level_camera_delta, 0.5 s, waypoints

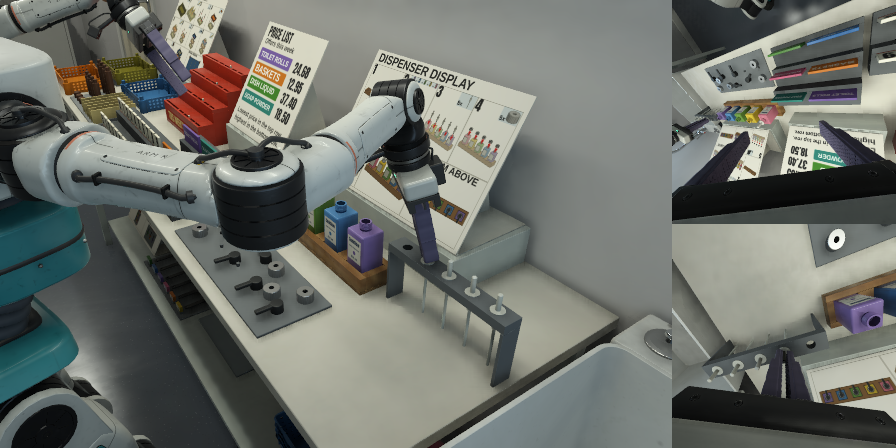R 149 486 728, 26 97 3, -10 0 99, 7. L -356 355 1237, 59 77 -22, -32 48 81, 128. Base. Camera 1445, 0 51 86, 100 0 0

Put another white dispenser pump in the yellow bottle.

R493367510500500500493 B500500500
